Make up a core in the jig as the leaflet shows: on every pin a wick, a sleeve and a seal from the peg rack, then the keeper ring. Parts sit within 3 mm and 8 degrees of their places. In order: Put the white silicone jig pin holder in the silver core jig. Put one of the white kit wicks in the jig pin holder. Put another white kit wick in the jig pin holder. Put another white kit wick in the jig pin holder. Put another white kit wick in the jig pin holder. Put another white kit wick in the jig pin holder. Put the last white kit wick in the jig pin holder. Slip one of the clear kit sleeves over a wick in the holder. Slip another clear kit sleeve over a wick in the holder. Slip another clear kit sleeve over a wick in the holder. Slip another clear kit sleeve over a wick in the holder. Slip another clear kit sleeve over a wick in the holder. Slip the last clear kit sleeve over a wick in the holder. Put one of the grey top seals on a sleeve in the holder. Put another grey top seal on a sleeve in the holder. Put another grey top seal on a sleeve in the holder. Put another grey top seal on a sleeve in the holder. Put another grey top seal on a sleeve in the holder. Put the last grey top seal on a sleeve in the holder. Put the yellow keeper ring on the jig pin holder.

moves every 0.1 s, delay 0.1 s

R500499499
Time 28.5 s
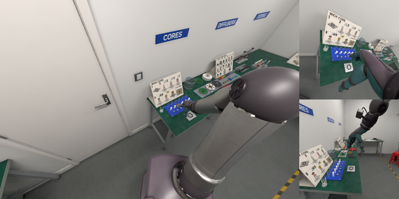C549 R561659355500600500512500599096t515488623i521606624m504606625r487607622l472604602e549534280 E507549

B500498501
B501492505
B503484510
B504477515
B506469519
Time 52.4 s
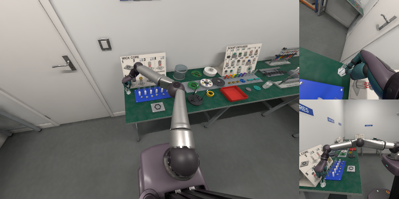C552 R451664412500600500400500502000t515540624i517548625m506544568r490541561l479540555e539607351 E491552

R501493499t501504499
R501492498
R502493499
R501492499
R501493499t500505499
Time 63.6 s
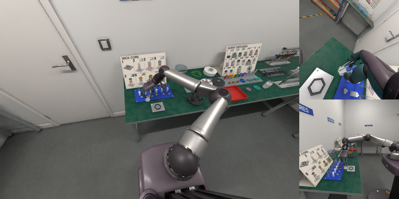C552 R500654379500600500402500482024t515527624i524565625m506566625r490542559l478540554e593600326 E491552

R534505486500501500500e523504477
R530506487e520504479
R524507489e516505482
R520509490499501500500
R517513492
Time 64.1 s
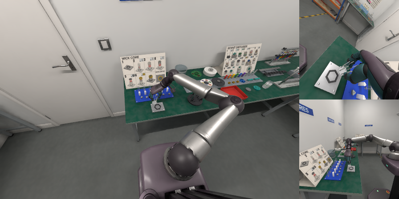C552 R513657374500600500402500483024t515527624i524565625m506566625r490542559l478540554e601602318 E491552

R514516493
R511517495500501499500
R507515497
R504510498
hold
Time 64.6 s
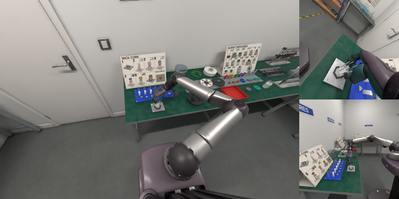C552 R518663372500600500401500484024t515527624i524565625m506566625r490542559l478540554e603604315 E491552

R501502499
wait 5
R499500499
hold
hold
R499501499500501501500
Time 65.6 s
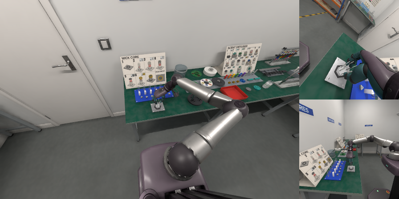C552 R518664372500600500401500484024t515527624i524565625m506566625r490542559l478540554e603604315 E491552

R500502499498503502500
R500503499
R501503499
R500503499499501501500
R501503499
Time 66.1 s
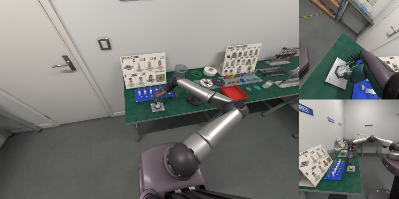C552 R518665372498600498401498487024t515527624i524565625m506566625r490542559l478540554e604605315 E491552

R501503499
R501503499
R500502500
R500502500
R500502500
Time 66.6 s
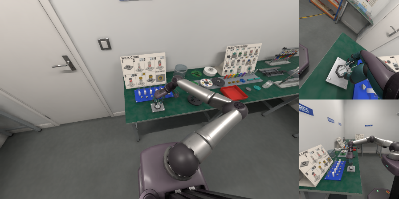C552 R518666372498600497401498487023t515527624i524565625m506566625r490542559l478540554e604606315 E491552

R500503499t501505499
R499503499
R499503499
R499502499
R500502499
